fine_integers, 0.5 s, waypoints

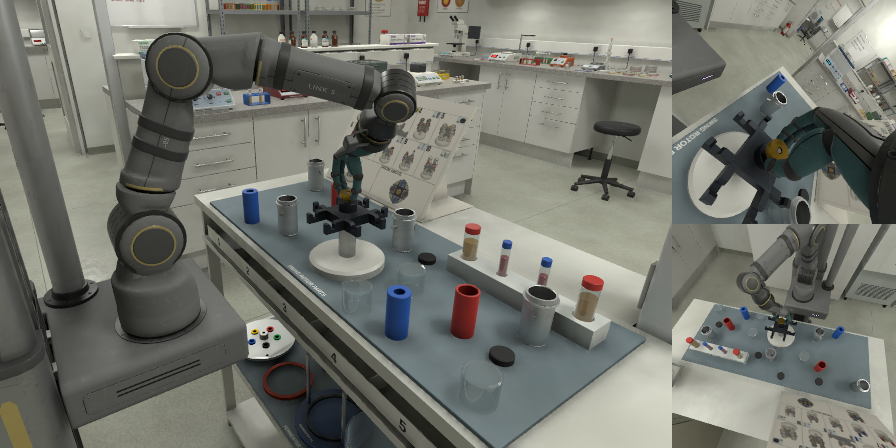R 409 -61 160, 1 0 -100, 2 100 0, 26, tips 14 20 104, 17 58 105, 4 59 104. Base. Camera -64 -711 462, 51 75 -42, 83 -56 1
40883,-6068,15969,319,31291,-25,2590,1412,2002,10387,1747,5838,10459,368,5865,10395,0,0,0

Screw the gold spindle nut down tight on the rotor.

40864,-5873,15960,16937,26383,-81,1106,1418,3226,10091,1690,5270,10349,367,5712,10363,4,6,1
